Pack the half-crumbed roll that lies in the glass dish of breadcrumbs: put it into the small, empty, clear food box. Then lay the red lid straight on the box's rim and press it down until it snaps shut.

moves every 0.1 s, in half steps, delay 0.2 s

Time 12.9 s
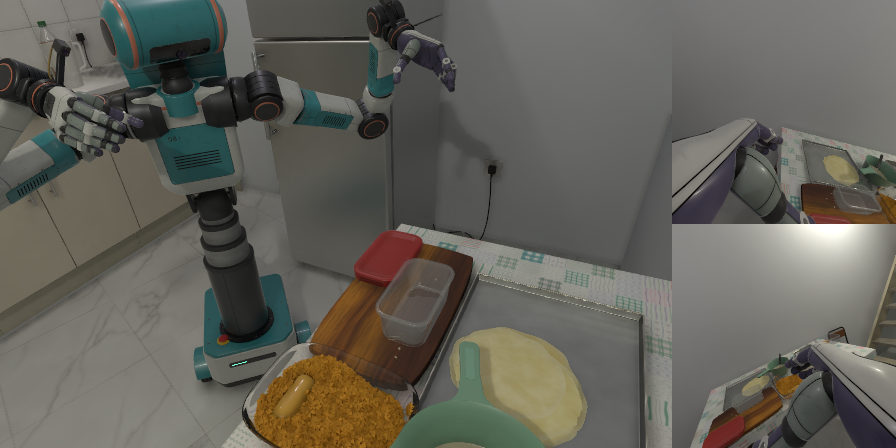C531 R409548419585551512523483404093t515490622i521603619m504605623r487605619l472601598e303586428 L542555482480558421402495521093t515510622i521397619m504395623r487394619l472399598e515599563

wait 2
Li501500500r500508502l500502501
Li502500500m501500500r500536501l501519507
Lm502500500r501558485l504543503
Li502500500r503562465l509561482
Lr504540461l509550468
Lr503518471l507527470
Lr501503489l503508483
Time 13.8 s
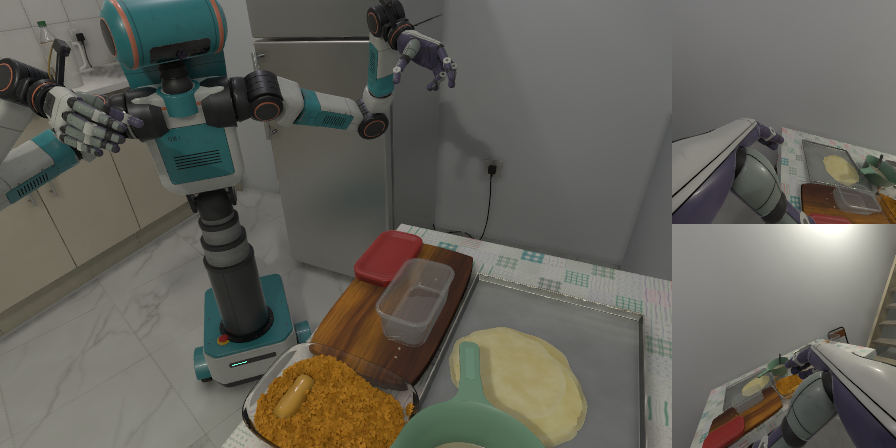C531 R410548419585551512523483404093t515490622i521603619m504605623r487605619l472601598e303586428 L542555482480558421402495521093t515510622i523397619m506395623r488451608l475440603e515599563

Lr500502494
L497502495498502496500t500496500i500503501m500504500l501501497
L491508482496506492500t500493500i500506502m500507500r500501497
L484514469493512486500t500490500i500509503m500510500
L477520452491518480500t500489500i500508502m500511500
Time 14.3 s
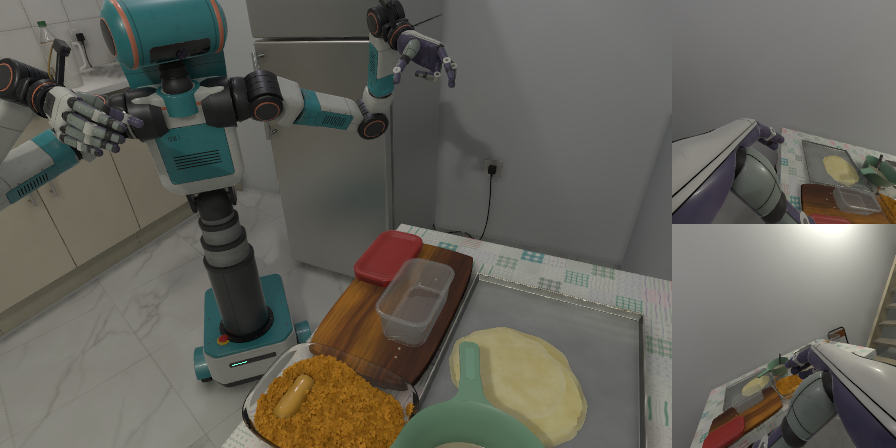C531 R409548419585551512523483404093t515490622i521603619m504605623r487605619l472601598e303586428 L542555482480558421402496521093t515510622i524397619m506395623r491468580l481467572e515600563

R499498502 L472524443489522475500t500489500i500509502m500511500
L469528438488522474500t500488500i500509501m500511500
L467528434487520471500t500490500i500511501m500511500
L465528429489518470500t500492500i500511500m500512500
L463530425489518470500t500494500i500511500m500511500
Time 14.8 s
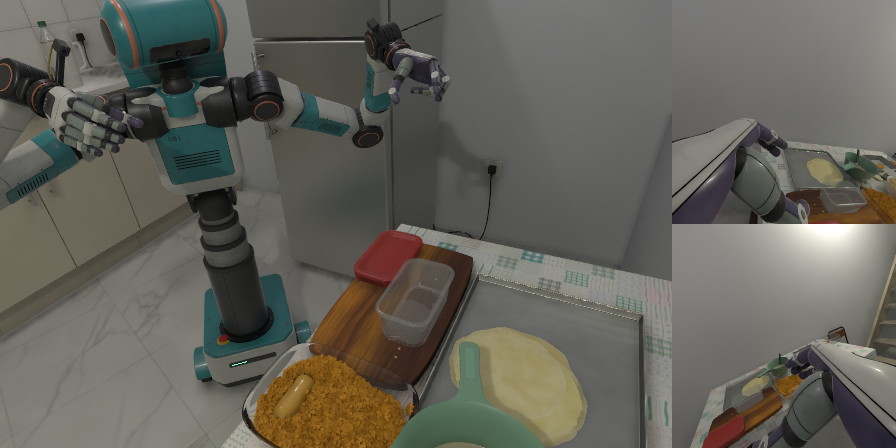C531 R409548419585551512523483404093t515490622i521603619m504605623r487605619l472601598e303586428 L536561468478555420409517537068t515493622i524410623m506412623r491469579l481468571e511607562

L459532421489518470500t500495500i500505500m500505500
L455534416490516471500t500495500i500505500m500504500
L453534412493512471500i500501500m500501500e517494480
L452532411495508472500t500493498i499508499m500508498r500501498l501500499
L451532412498506475500t500503500i500501500m500501500r500500499l501500500
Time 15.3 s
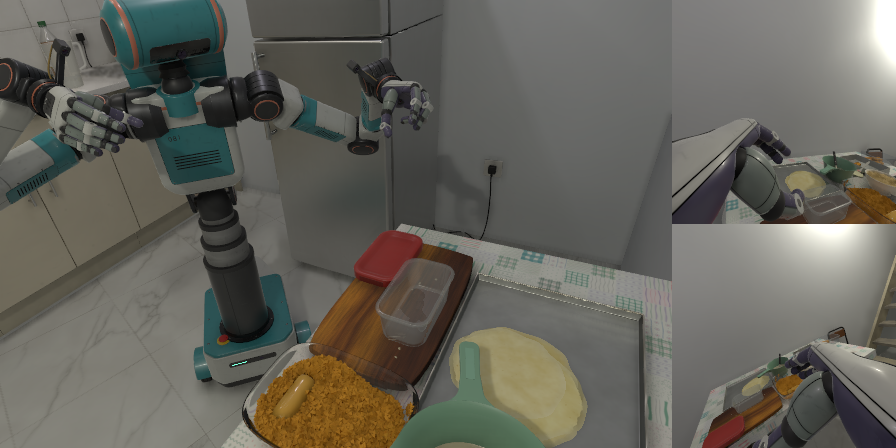C531 R409548419585551512523483404093t515490622i521603619m504605623r487605619l472601598e303586428 L526568449479554418423542547045t515484622i524423623m506425623r491469579l481468571e510612558

L451530412499504476500t500501500i500501500
L452530411501502477500t500501500
L452530411503498481500t501482496i499507499m500507498r500501497l501500499
L453530412506494484500t500498500i500500501m500499500r500500499l500499501
L453528412507492485500t500501501i500499500r500500501e506518383
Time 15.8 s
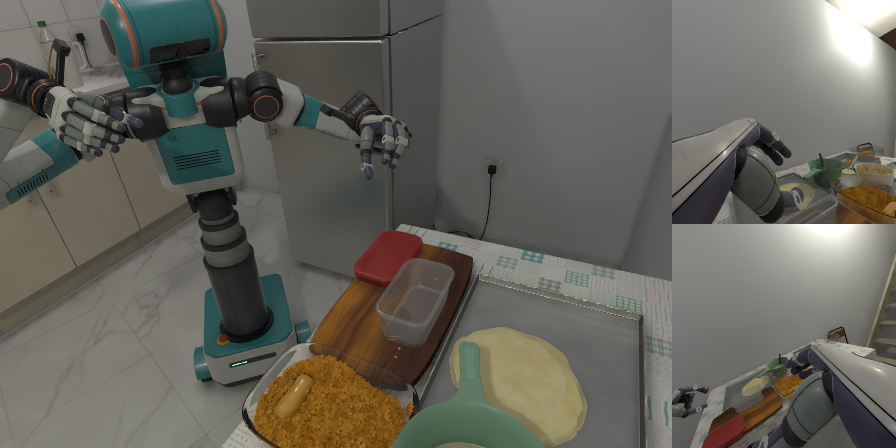C531 R409548419585551512523483404093t515490622i521603619m504605623r487605619l472601598e303586428 L512578422488556418440562551040t515481622i524426623m506427623r491469578l482468570e519608545

L452528411509490486500r500500501
L449526411510488488500
L449526411512488489500
L448528410512488492500
L448528410512488492500
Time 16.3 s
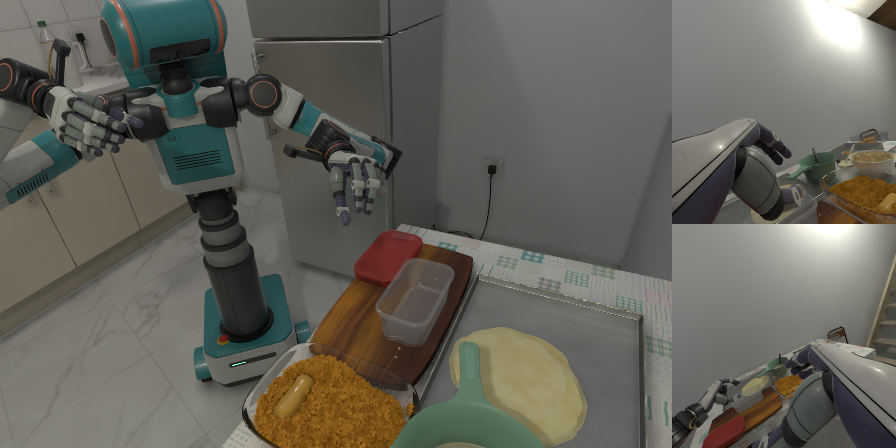C531 R409548419585551512523483404093t515490622i521603619m504605623r487605619l472601598e303586427 L500587398502563422445566552037t515478622i524427623m506426623r491469579l481467571e518614513

L449528411511488493500
L449528411512490495500e437504404
L451530412511490496500e438496412
L451530412508490496500e434494420
L452534414508492496500
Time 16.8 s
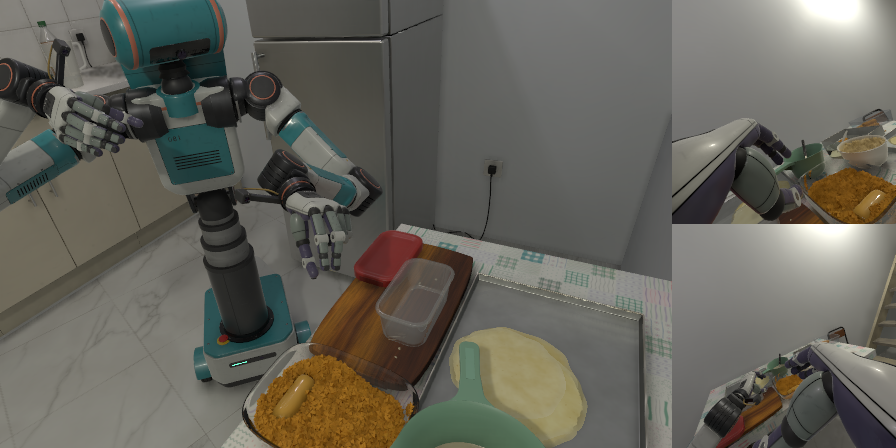C531 R409548419585551512523483404093t515490622i521603619m504605623r487605619l472601598e303586428 L486595374515571431444563554037t515479622i524427623m506426623r491469579l481467571e501620482

L455532416505496497500
L464528434503498497500
L476520457
L489510475500498500500
hold
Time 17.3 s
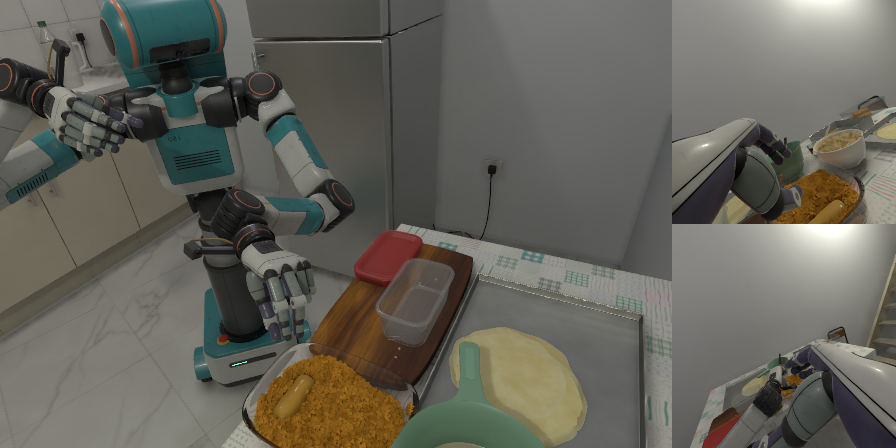C531 R409548419585551512523483404093t515490622i521603619m504605623r487605619l472601598e303586428 L475603353521575437444562555037t515479622i524427623m506426623r491469579l481467571e484618463

hold
hold
hold
hold
hold
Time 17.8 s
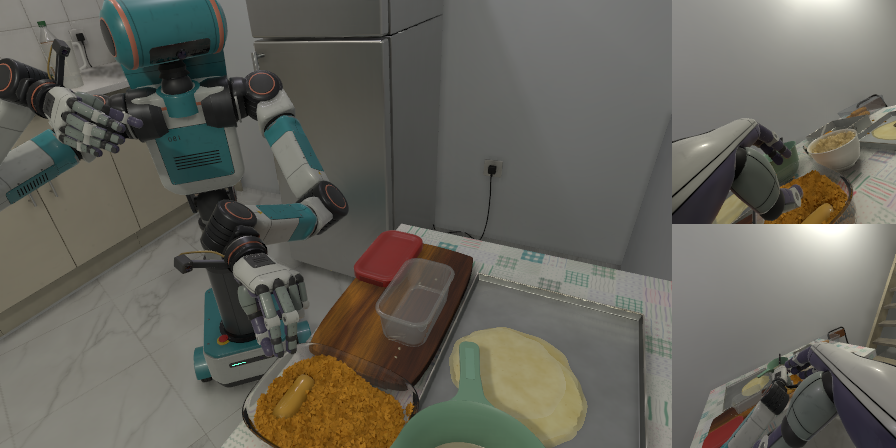C531 R409548418585551512523483404093t515490622i521603619m504605623r487605619l472601598e303586428 L472605348522575437443562554037t515479622i524427623m506426623r491469579l481467571e481617461

L507500504
hold
L503498503
hold
hold
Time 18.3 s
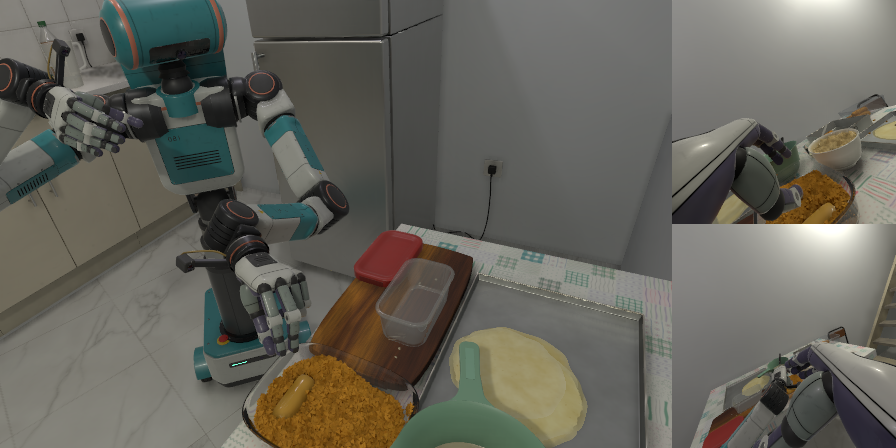C531 R410548419585551512523483404093t515490622i521603619m504605623r487605619l472601598e303586428 L473605349522575437443562554037t515479622i524427623m506426623r491469579l481467571e482617462

L500500500
L503506497507496511500
L507512495513492521500
L508518494520490532500
L511522493524488540500e482476472
L512524492525486544500
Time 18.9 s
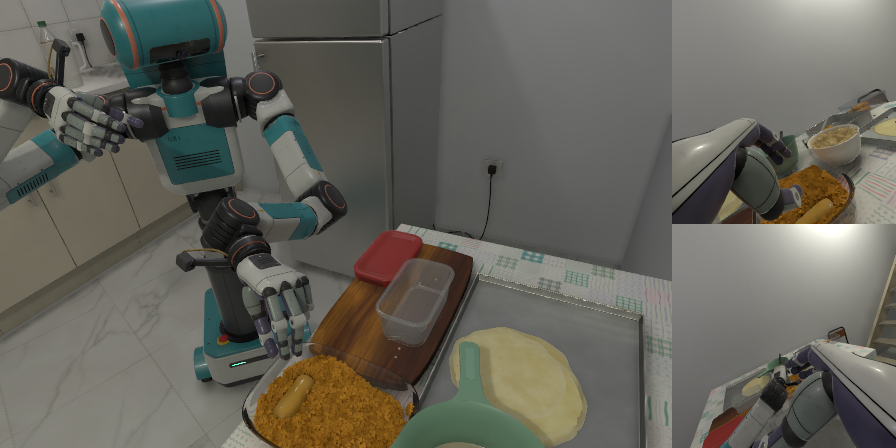C531 R409548419585551512523483404093t515490622i521603619m504605623r487605619l472601598e303586428 L474607348518579442437555555037t515479622i524427623m506426623r491469579l481467571e480616460

L515526492527486543500
L512528492527486543500
L511526493525486542500
L508524496522490533500
L505524497515492526500
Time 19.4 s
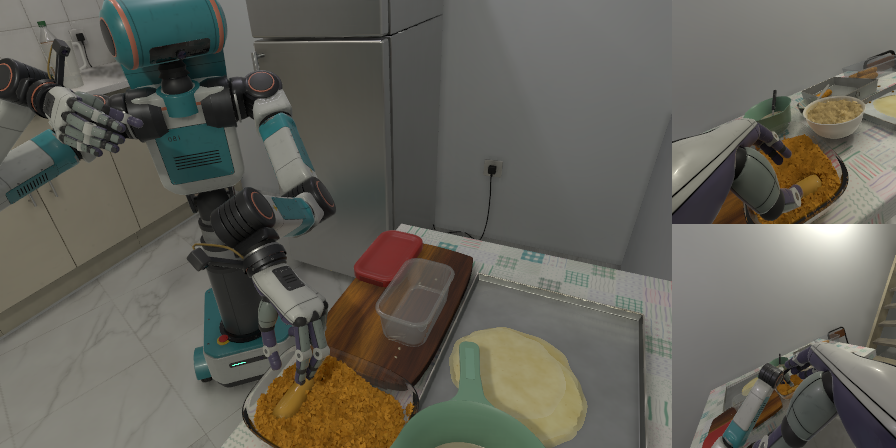C531 R409548419585551512523483404093t515490622i521603619m504605623r487605619l472601598e303586428 L476615347488592463416511554037t515479622i524427623m506426623r491469579l481467571e474609452

L504530498512496517500
L503534500508498512500
L502536501505500509500
L499532502504500508500t500497500m500502500
L499520502503500505500t500494500i500503500m500505500
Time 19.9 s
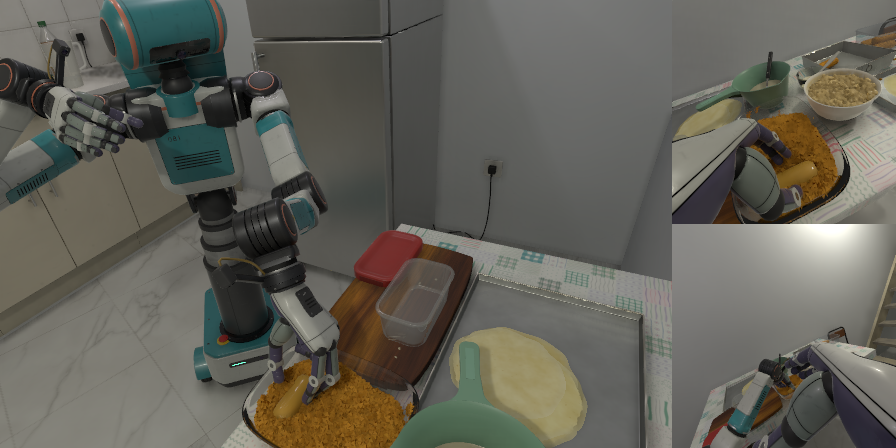C531 R409548419585551512523483404093t515490622i521603619m504605623r487605619l472601598e303586428 L477623346469592475414484548037t515479622i524427623m506426623r491469579l481467571e472604448

hold
Lt500495500i500503500m500505500
Lt500496500i500503500m500505500
Li500503500
Li500503500
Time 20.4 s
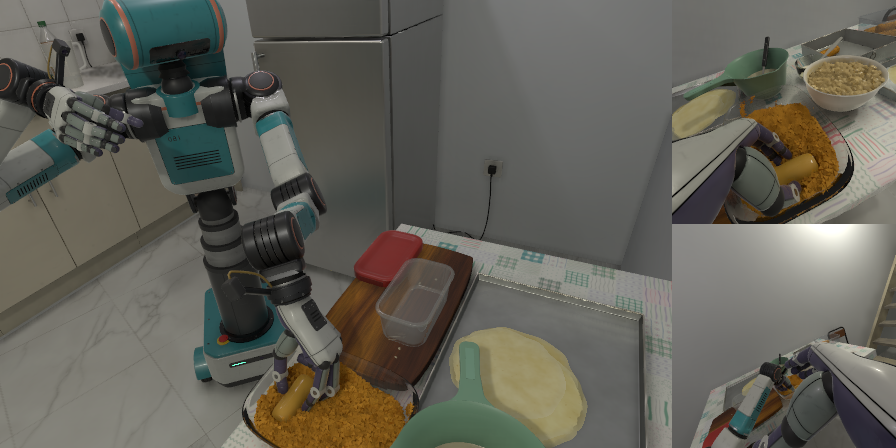C531 R409548419585551512523483404093t515490622i521603619m504605623r487605619l472601598e303586428 L476628346465591477415479548029t515473622i524429623m506431623r491469579l481467571e471605449

R500498503 Li500503500
Lt500495498i500501500m500503499r500500498l501500499
Lt500493498m500504499r500501496l501501497
Ll501501496
Lr500501496l501501496
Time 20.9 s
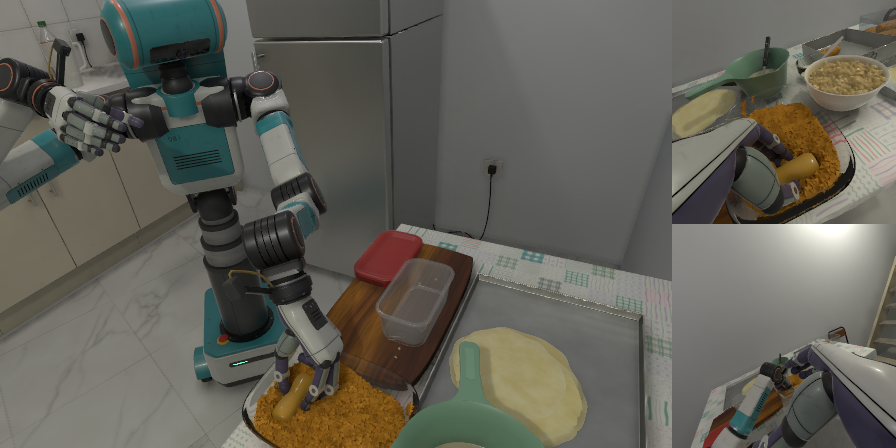C531 R410548419585551512523483404093t515490622i521603619m504605623r487605619l472601598e303586428 L477628347465591477415479548024t516472622i524432623m506433623r491469578l482467571e471605449

Lr500501496l501501497
Lr500501496l501500498
L500500500r500501496l501500498
Lr500500497
hold
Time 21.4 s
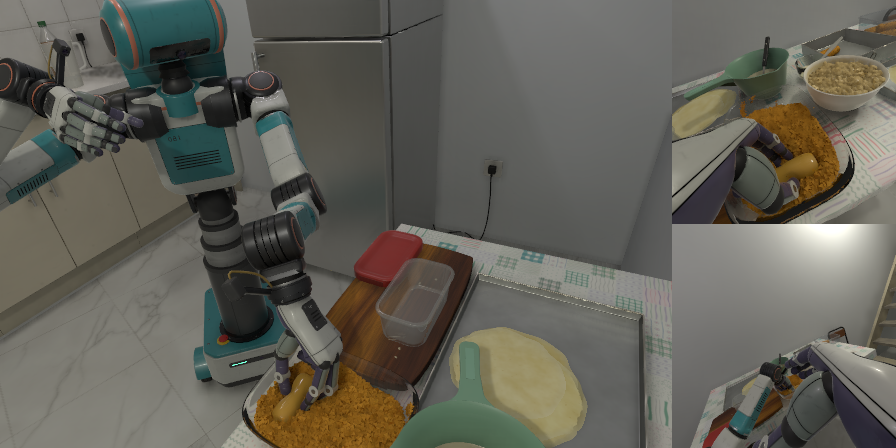C531 R409548419585551512523483404093t515490622i521603619m504605623r487605619l472601598e303586428 L476628346465591477415479548022t516470622i524432623m506434623r492470573l482469565e471605449

hold
hold
hold
hold
R499492502e497492503 L500490500e499494502
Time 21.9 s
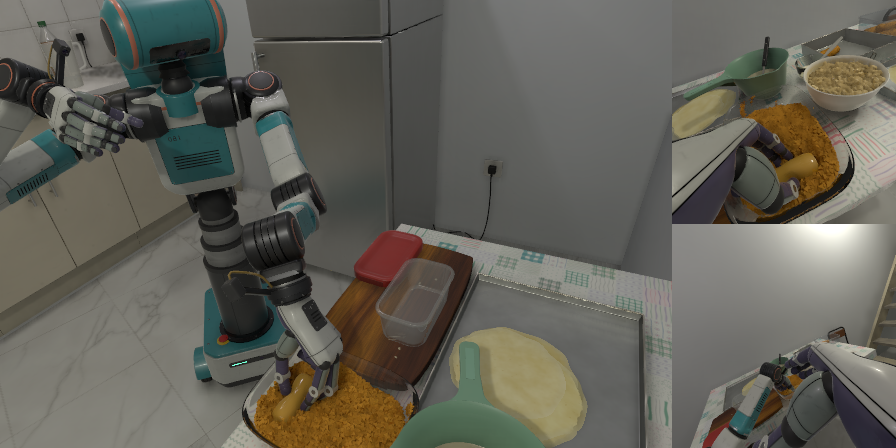C531 R409548419585551512523483404093t515490622i521603619m504605623r487605619l472601598e303586428 L477628346465591477415479548022t516470622i524432623m506434623r492470571l483469563e471605449

R499476504e495476506 L502474501e489478501
R499460504e494460511 L500456503497500500500e480460502
R499448504498500499500e495450512 L497444503i500501500e479448503
R499446502e497446510 L499444502e480442502
R500452500e498450509 L500452500e483442502
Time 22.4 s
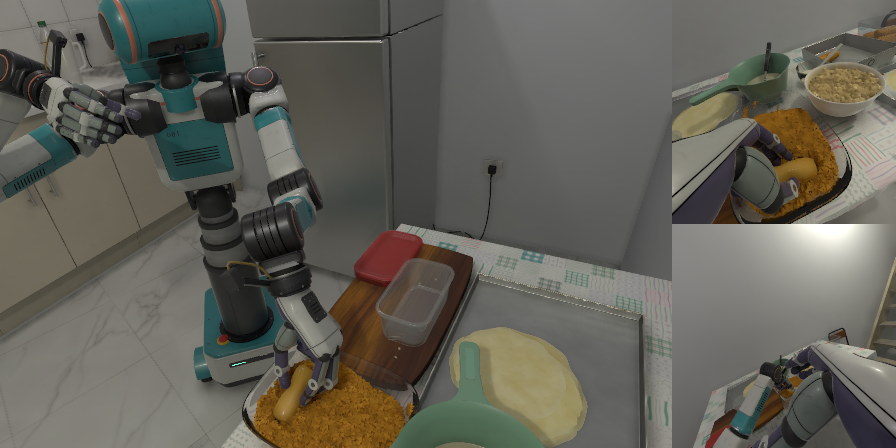C531 R409543419586550512523483404093t515490622i521603619m504605623r487605619l472601598e303581428 L477622346465591476415479548021t516469622i524432623m506434623r492470571l483469563e469600449

R500456500e498454509 L500456500e486444501
R500458500e498456509 L500458500i500501500e487448503
R500460500e498458509 L500462500e487450503
R500462500e498460509 L499462502e487450503
R500466500e497462510 L500466503m500504499e487450503
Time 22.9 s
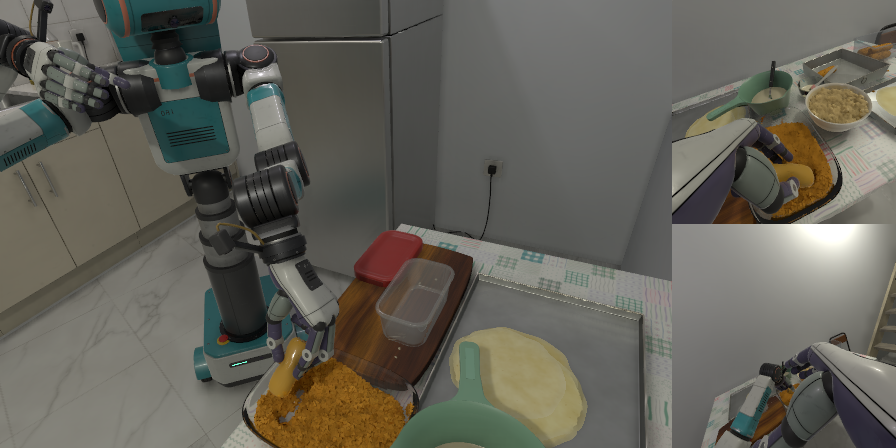C531 R409530419586550512523483404093t515490622i521603619m504605623r487605619l472601598e302567431 L477609346465590476415480548020t516469622i524433623m506434623r492470571l483469563e465585449

R500478500502500501500e493468515 L502478501501500498500e487454503
R501492498e495482509 L500494500e489476501
Lt500496499
hold
L500496500
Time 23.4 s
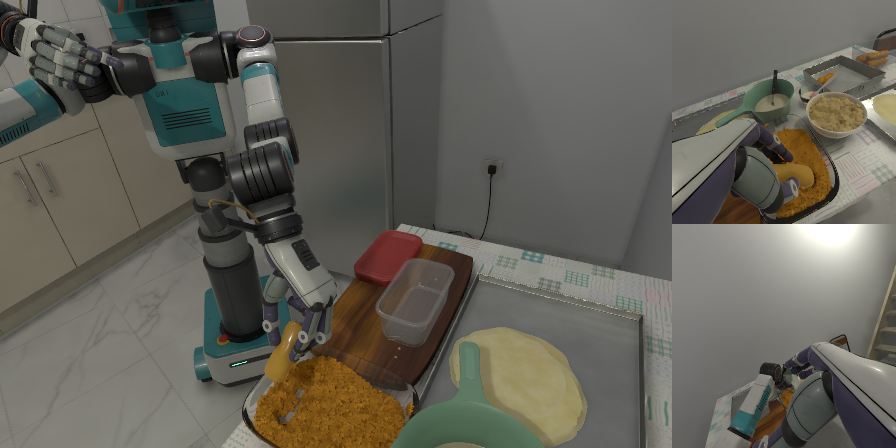C531 R409523419585551512524483404093t515490622i521603619m504605623r487605619l472601598e301559434 L477602346465591477415480548020t516469622i524434623m506434623r492470571l483469563e461573450

Lt499497499l501500501
Lm500503499l501500502
Lt499498500i500499500r500500501
Ll500500503
Lr500500501
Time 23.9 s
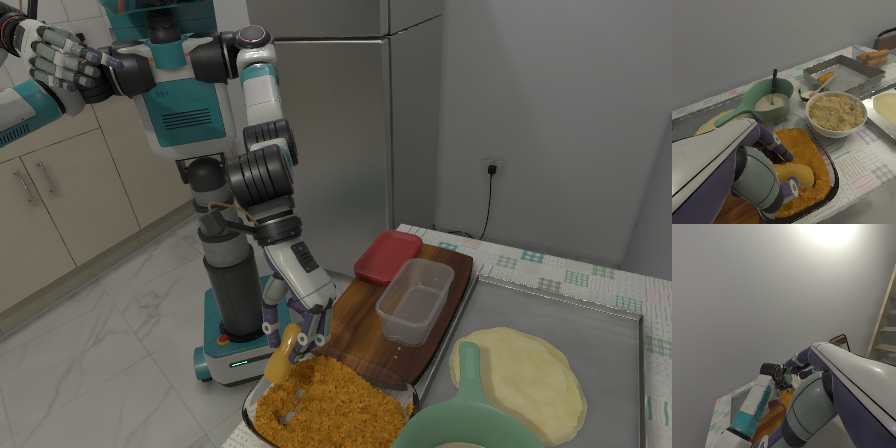C531 R409523419585551512523483404093t515490622i521603619m504605623r487605619l472601598e301559434 L476603346465591477415480548020t516469622i524434623m506434623r492470571l483469564e461574450

Lt500498499r500499501
Ll500499502
Lr500499501
Ll500499502
Lt500495499i500501500m500504499r500500499l501500501
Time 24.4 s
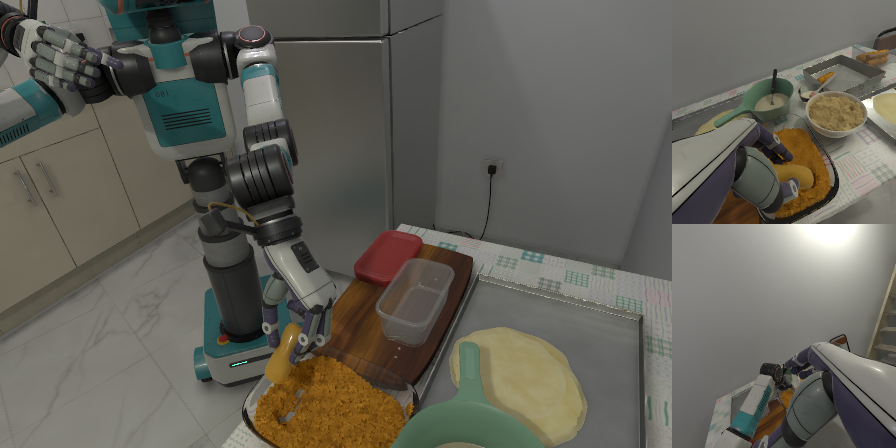C531 R410523419585551512523483404093t515490622i521603619m504605623r487605619l472601598e301559434 L476603346465591477415480548021t515470622i524433623m506434623r492470574l482469566e461574450

Lr500501498l501500499
Lr500501497l501500498
Lr500501496
Lt500497499m500503499r500500498
Lt500498500
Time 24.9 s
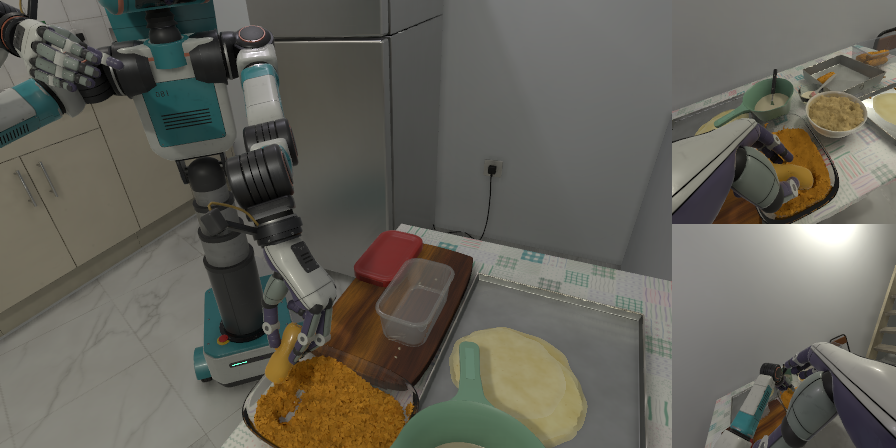C531 R410523419585551512523483404093t515490622i521603619m504605623r487605619l472601598e301559434 L477603346465591477415480548019t516468622i524434623m506434623r492470574l482469566e461574450

Lr499500501l500500502
Li500499500
Lr499500502l500500503
hold
Lt499498499
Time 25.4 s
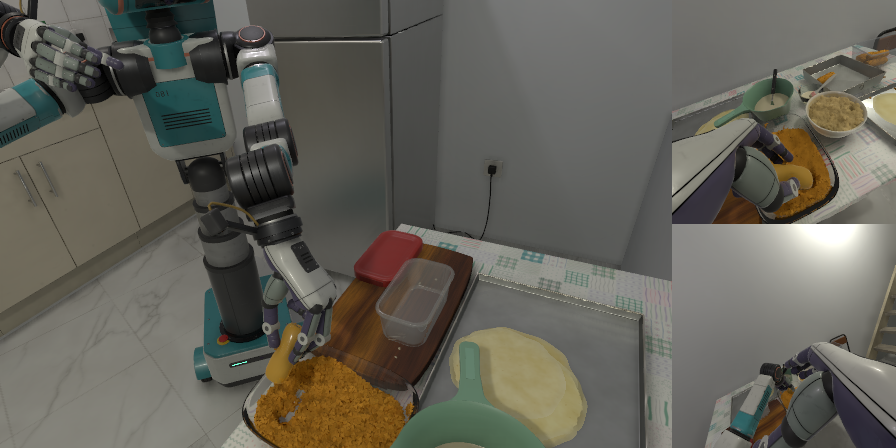C531 R410523419585551512523483404093t515490622i521603619m504605623r487605619l472601598e301559434 L477603346465591477415480548020t516469622i524434623m506434623r492470573l482469566e461574450

Lr500500501
L506498505500498500500l501499501
L525496520495494493500e523532519
L543498539490490484500l501499501e536560538
L563498555487486479500e551572555
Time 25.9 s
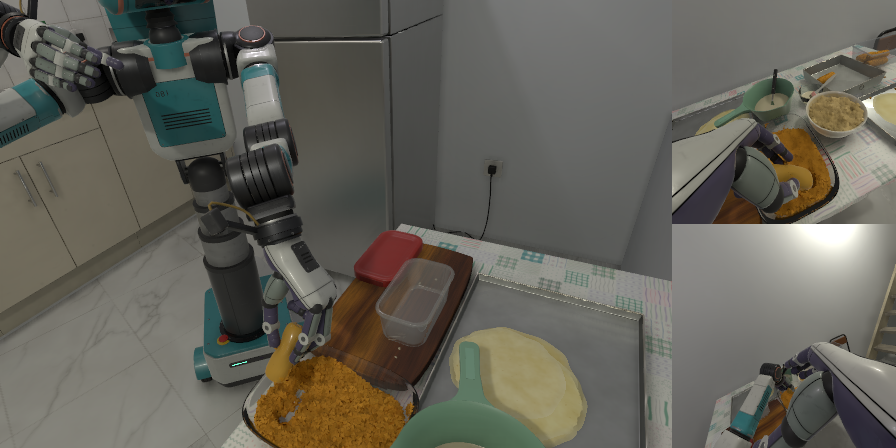C531 R409523419585551512523483404093t515490622i521603619m504605623r487605619l472601598e301559434 L477603346465591477414480548021t515470622i524433623m506434623r491470576l482469568e461574450

L576496565484484476500e573566568
L580498569483482473500l500500501e576558574
L579500568483482473500e553556570
L579500568482482472500e536552569
L582498568483482470500e535544571
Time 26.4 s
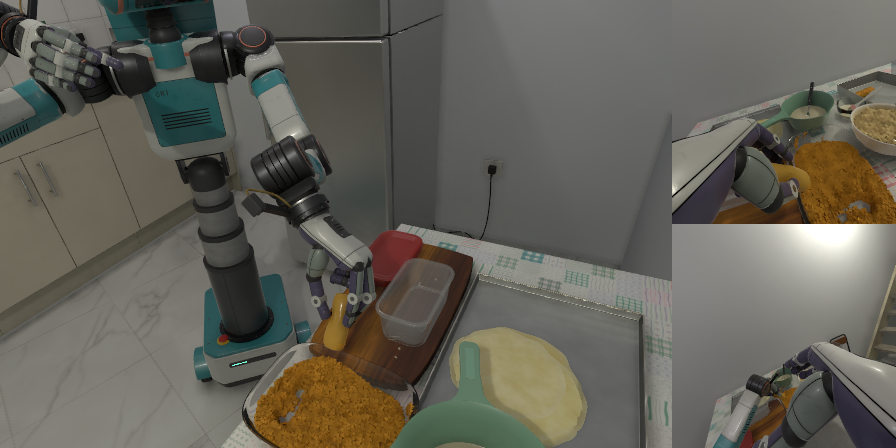C531 R409523419585551512524483404093t515490622i521603619m504605623r487605619l472601598e301559434 L493602359486592463408501538021t515470622i524433623m506435623r491470576l482468568e477591466

L582498568485482472500e536536569
L575500563485482474500e533530564
L559500549488486480500e525520552
L538500532490490487500e516512534
L518500515
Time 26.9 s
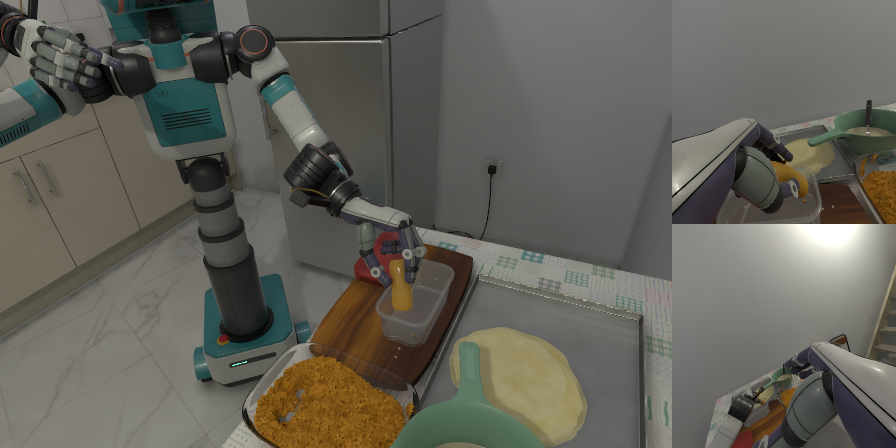C531 R410523419585551512524483404093t515490622i521603619m504605623r487605619l472601598e301559434 L516602377517585449407530520021t515470622i524433623m506435623r491470576l482468568e487602484

L505500504500498497500
L500498500
hold
hold
hold
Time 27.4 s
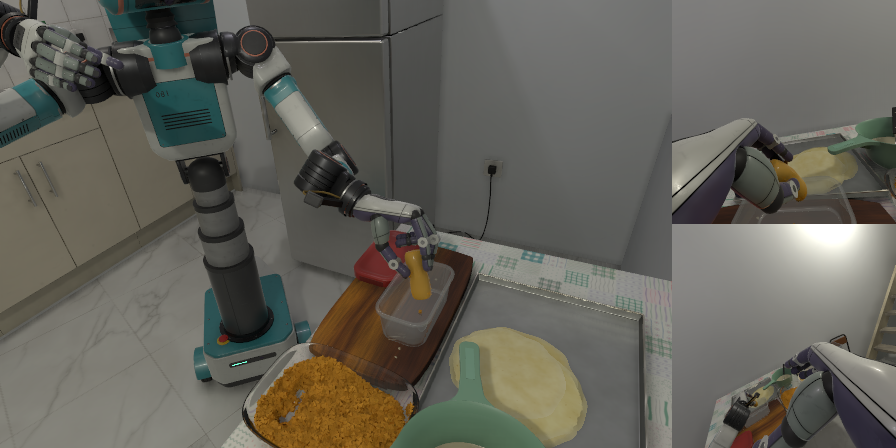C531 R409523419585551512523483404093t515490622i521603619m504605623r487605619l472601598e301559434 L523602382527580446409539512021t515470622i524433623m506435623r491470576l482468568e489604489

L497498500
L496498499
hold
hold
hold
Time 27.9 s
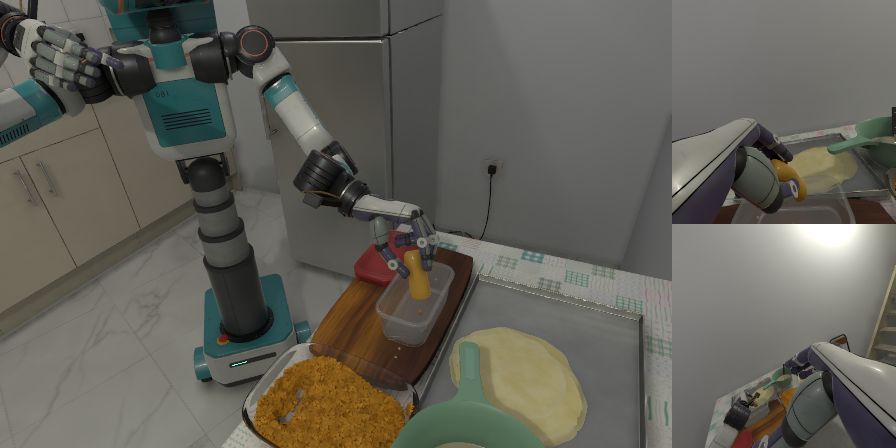C531 R410523419585551512523483404093t515490622i521603619m504605623r487605619l472601598e301559434 L523602382527580446409539512021t515470622i524433623m506435623r491470576l482468568e489604489

hold
hold
hold
hold
hold
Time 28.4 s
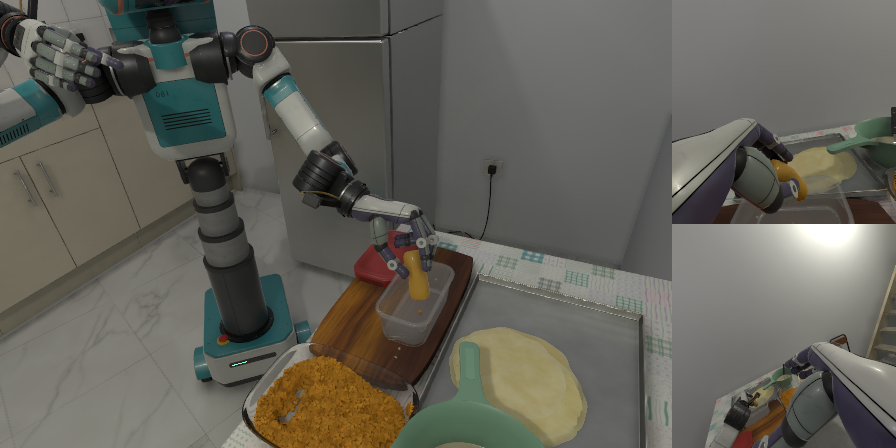C531 R410523419585551512523483404093t515490622i521603619m504605623r487605619l472601598e301559434 L523602382527580446409539512021t515470622i524433623m506435623r491470576l482468568e489604489

hold
hold
hold
hold
hold
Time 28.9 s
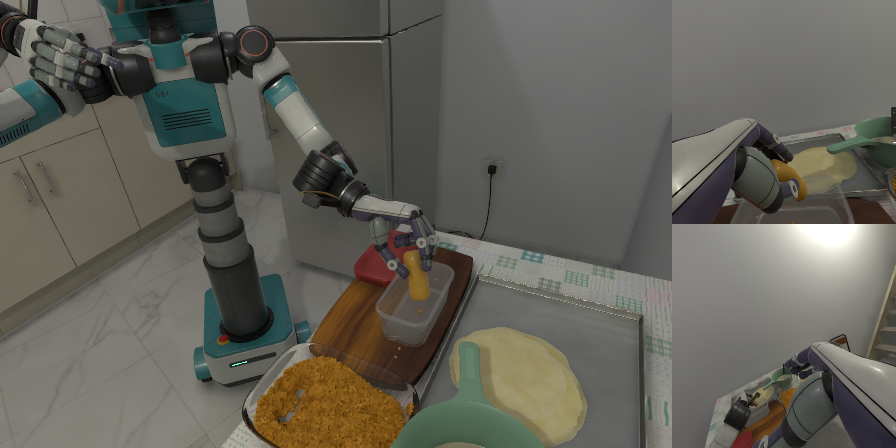C531 R410523419585551512523483404093t515490622i521603619m504605623r487605619l472601598e301559434 L523602382527580446409539512021t515470622i524433623m506435623r491470576l482468568e489604489

hold
hold
hold
hold
hold
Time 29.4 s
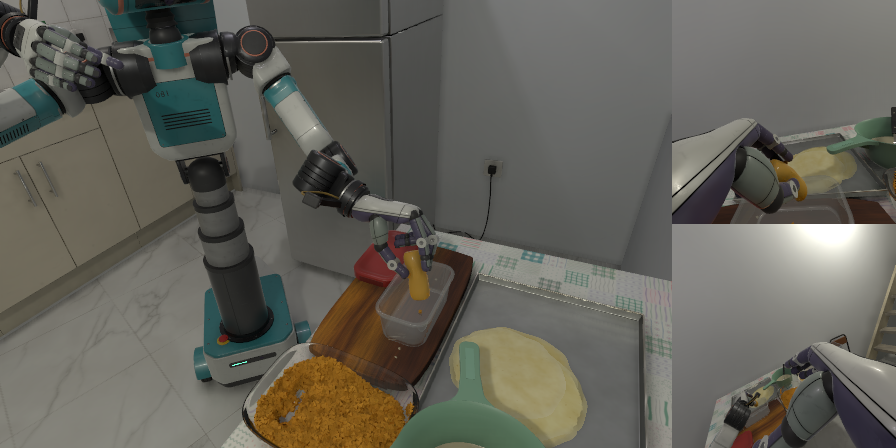C531 R410523419585551512523483404093t515490622i521603619m504605623r487605619l472601598e301559434 L523602382527580446409539512021t515470622i524433623m506435623r491470576l482468568e489604489

hold
hold
hold
hold
hold
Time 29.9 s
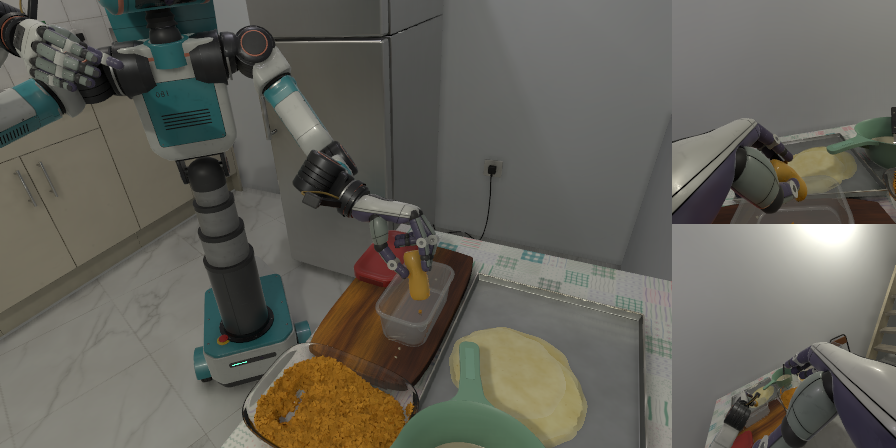C531 R410523419585551512523483404093t515490622i521603619m504605623r487605619l472601598e301559434 L523602382527580446409539512021t515470622i524433623m506435623r491470576l482468568e489604489

hold
hold
hold
hold
hold
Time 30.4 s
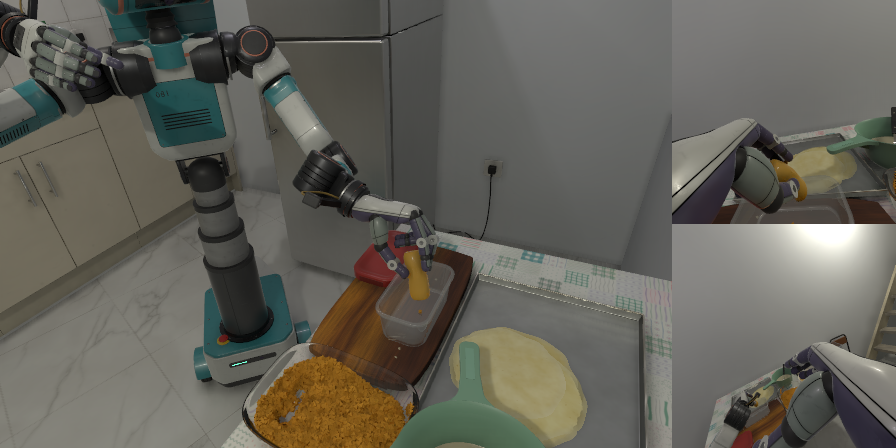C531 R410523419585551512523483404093t515490622i521603619m504605623r487605619l472601598e301559434 L523602382527580446409539512021t515470622i524433623m506435623r491470576l482468568e489604489

hold
hold
hold
hold
hold
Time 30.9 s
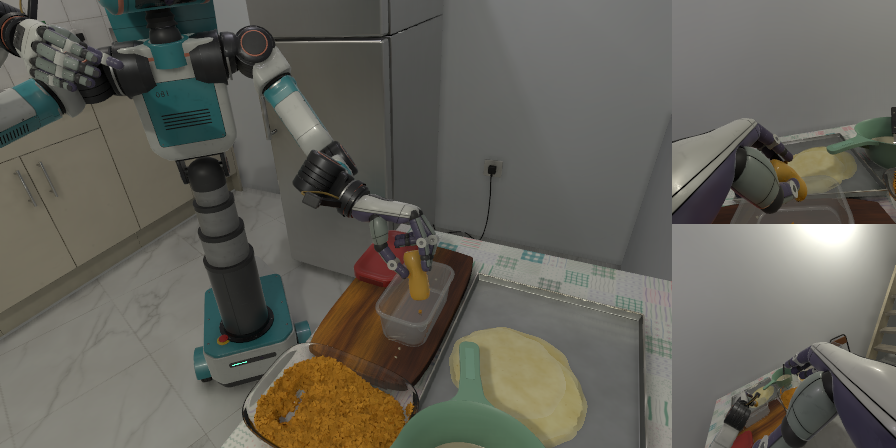C531 R410523419585551512523483404093t515490622i521603619m504605623r487605619l472601598e301559434 L523602382527580446409539512021t515470622i524433623m506435623r491470576l482468568e489604489

hold
hold
hold
hold
hold
